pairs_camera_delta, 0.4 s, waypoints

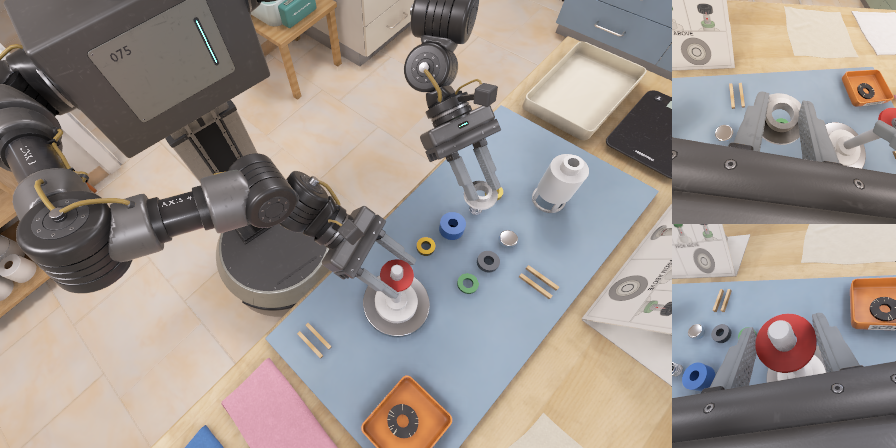R 105 86 666, 79 58 21, -50 80 -34, 55. L 239 -59 652, 42 90 10, -90 43 -9, 30. Base. Camera 840, -12 -45 -88

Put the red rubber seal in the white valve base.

R: position x=+11 y=+37 z=+72 rotation rx=+0.0 ry=+0.0 rz=-0.1 grip=-6 | L: position x=+0 y=+0 z=+0 grip=-3 | base forward=+0 left=+0 turn_left=+0.0
